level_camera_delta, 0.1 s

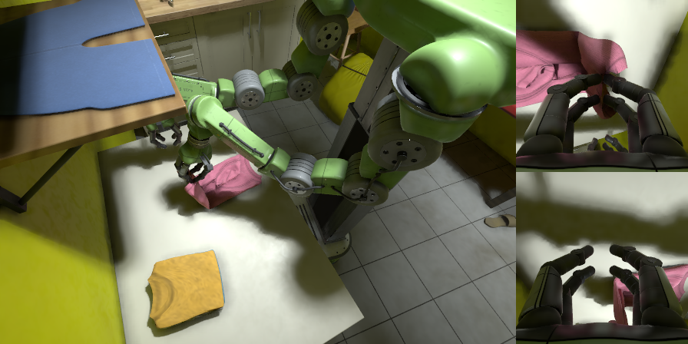R -315 686 581, 0 100 0, 94 0 34, 22, tips 18 -19 146, 18 19 147, -18 19 146, -18 -19 147. L -203 663 414, -30 94 -18, -80 -35 -48, 0, tips 18 8 144, 18 -8 143, -18 -10 143, -18 8 144. Base. Camera 792, 2 84 55, 100 -2 0

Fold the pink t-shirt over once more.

R500500500500500500501t500500500i500500500m500500500r500500500 L506500504500500500499t500475485i500532479m500534478r500464475 B500500500
